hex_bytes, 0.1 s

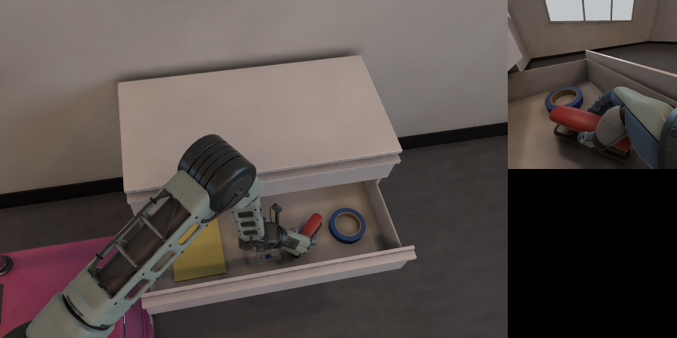R 213 1251 551, 40 72 57, 82 -1 -57, 29, tips 12 17 104, 18 60 105, 3 58 105, -10 53 102, -23 57 91. Camera 1706, 4 85 53, 100 -5 0

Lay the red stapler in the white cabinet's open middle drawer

7DB802826800800800D3A800800800800800800800800800800800800800800800
